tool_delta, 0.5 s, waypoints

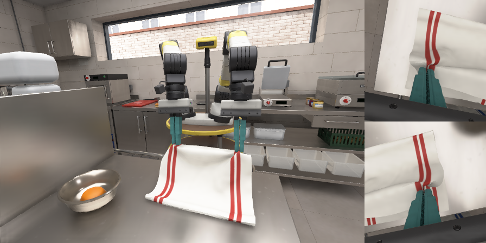R -29 219 560, -2 98 -21, -93 6 35, 2. L 165 220 488, -5 98 -18, -94 2 35, 2. Camera 1232, -1 26 97, 100 4 0

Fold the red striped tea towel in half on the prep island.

R439504559495482499498 L440500558499482500498
